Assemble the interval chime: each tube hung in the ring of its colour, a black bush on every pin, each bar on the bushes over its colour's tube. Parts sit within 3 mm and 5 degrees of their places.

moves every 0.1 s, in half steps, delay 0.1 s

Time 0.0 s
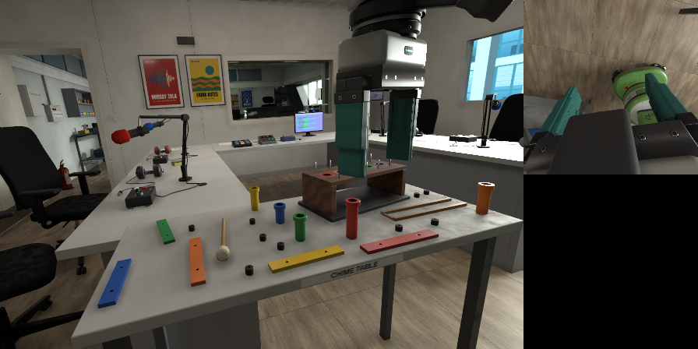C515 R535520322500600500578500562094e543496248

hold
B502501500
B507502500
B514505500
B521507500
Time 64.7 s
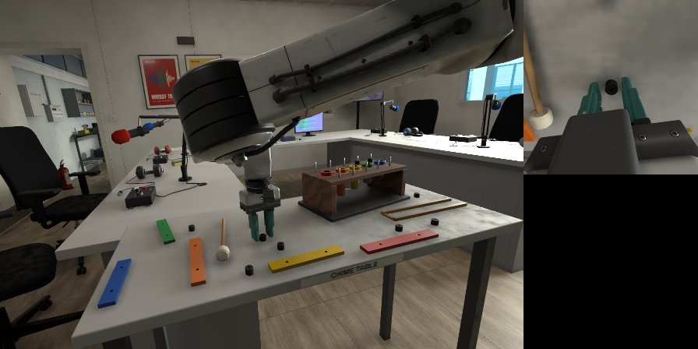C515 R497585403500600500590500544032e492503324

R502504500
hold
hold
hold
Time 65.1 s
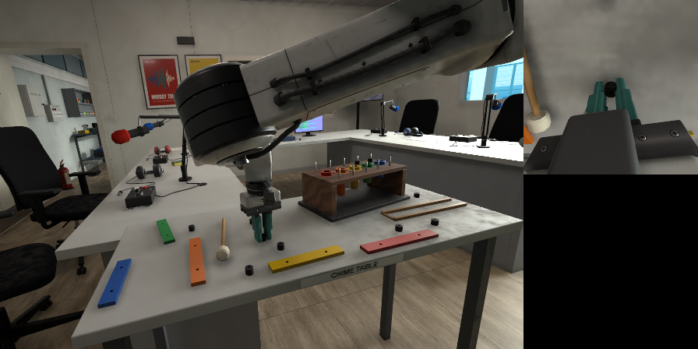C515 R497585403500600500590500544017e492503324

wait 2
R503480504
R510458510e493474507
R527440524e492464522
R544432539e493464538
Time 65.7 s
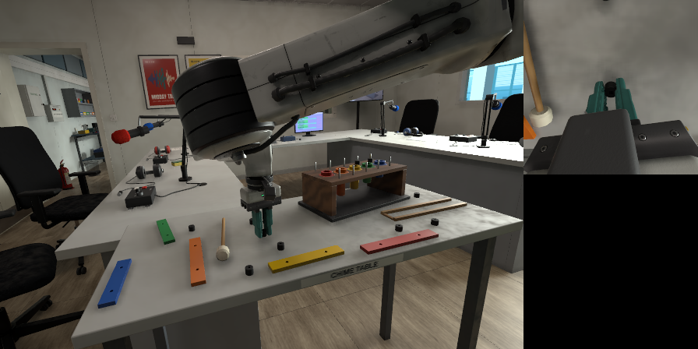C515 R499580405500600500590500544017e491498326

R556432551e496466554
R563436558
R568442561
R568448563
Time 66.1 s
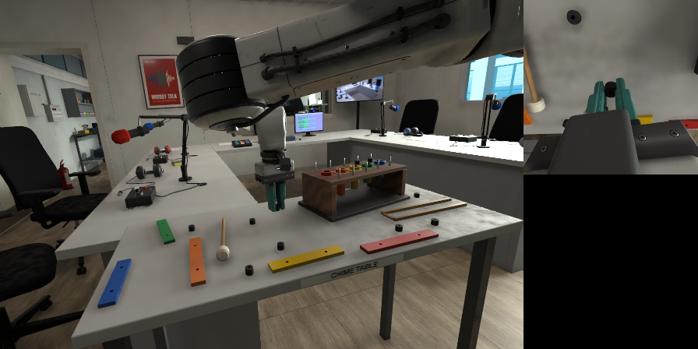C515 R509567414500600500590500544017e490493335

R571454564e517480580
R571456564e521476584
R571456566e525478581
R571458566e532482584
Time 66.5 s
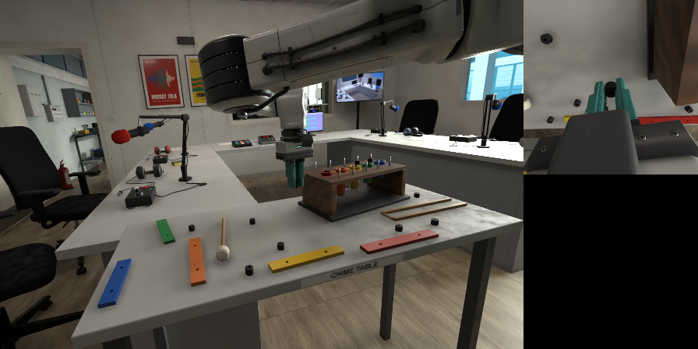C515 R526555430500600499590500544017e495488357

R573460566e535482581
R573462566e541482582
R573464568e545482577
R575466568e551484576
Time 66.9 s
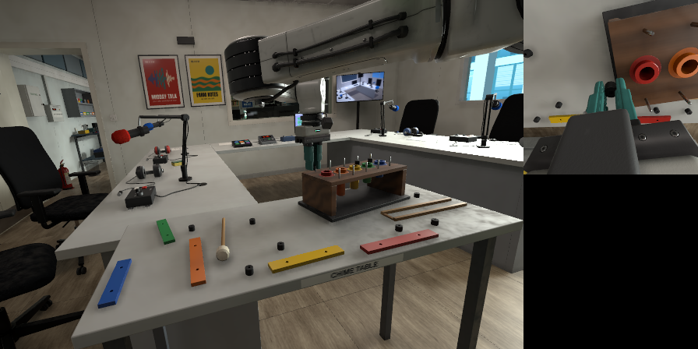C515 R542547445500600500590500544017e504484375

R575468568e556486575
R576472569e565484578
R576480569e568484571
R573486568
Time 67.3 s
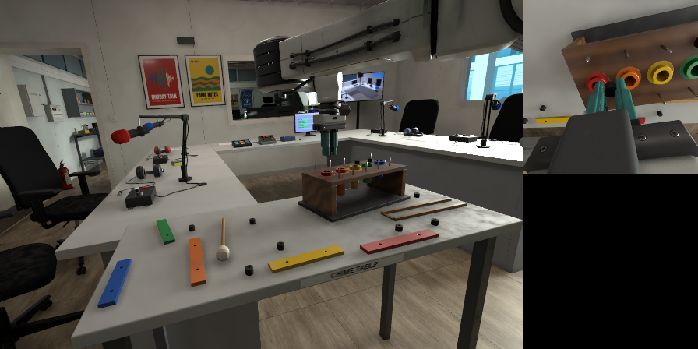C515 R556541458500600499590500544017e514481387

R563502558
R549520544
R529526525
R512524512
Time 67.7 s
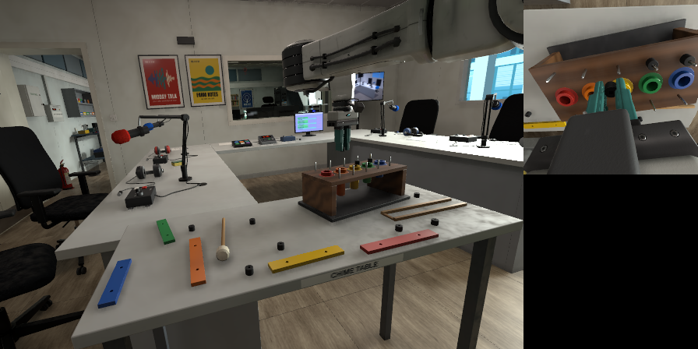C515 R571542471500600499590500544017e529482400

R503514504
hold
hold
hold
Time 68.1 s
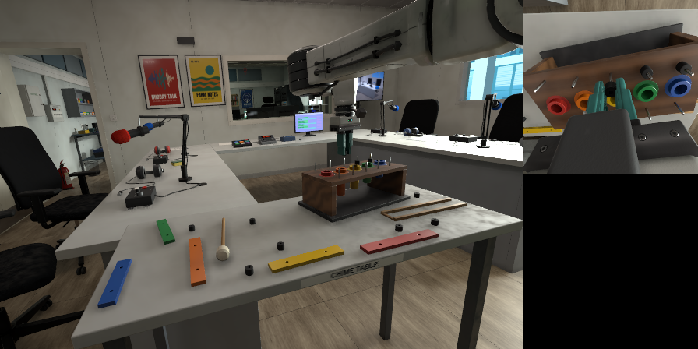C515 R572545472500600500590500544017e530483401

R500504500
R502510498
R502518498
R500524500
